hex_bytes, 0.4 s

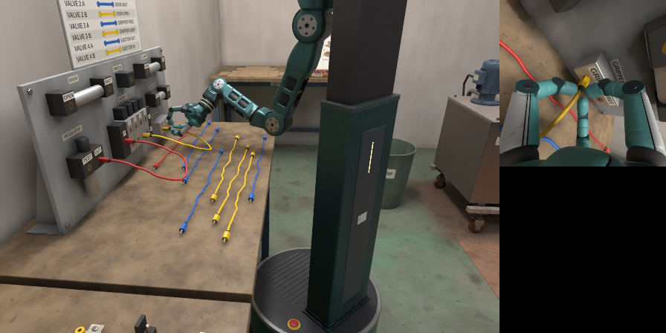R -314 412 1277, -88 46 11, -13 -44 89, 16, tips 0 -18 136, 11 6 134, -15 9 136. Base. Camera 1290, -1 42 91, 100 2 0

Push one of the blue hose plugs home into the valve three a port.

8897DE64583C7DE846C9D8007E67FF8248178077E78107FF800800800
